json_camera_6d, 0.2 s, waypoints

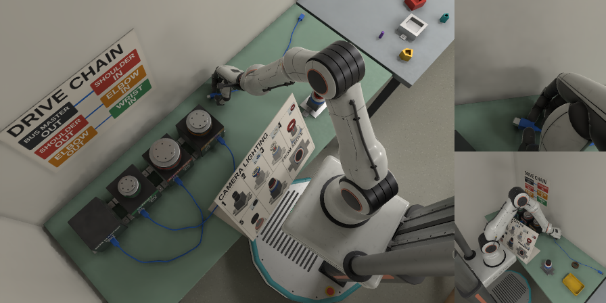R -48 -219 1397, -37 50 78, -25 -87 43, 2, tips 25 48 153, 26 81 156, 9 62 98, -14 57 87, -30 57 78. Base. Camera 1245, -1 -34 -94
{"arm": {"position": [-0.048, -0.219, 1.397], "rotation": [-0.892, 0.039, -0.451, -0.255, -0.867, 0.429], "gripper": 0.002, "thumb": [0.025, 0.048, 0.153], "index": [0.026, 0.081, 0.156], "middle": [0.009, 0.062, 0.098], "ring": [-0.014, 0.057, 0.087], "little": [-0.030, 0.057, 0.078]}, "base": [0.000, 0.000, 0.000]}

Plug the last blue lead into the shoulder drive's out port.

{"arm": {"position": [-0.048, -0.226, 1.380], "rotation": [-0.892, 0.039, -0.451, -0.255, -0.866, 0.429], "gripper": 0.000, "thumb": [0.026, 0.057, 0.151], "index": [0.028, 0.072, 0.152], "middle": [0.009, 0.062, 0.094], "ring": [-0.014, 0.058, 0.083], "little": [-0.030, 0.057, 0.075]}, "base": [0.000, 0.000, 0.000]}
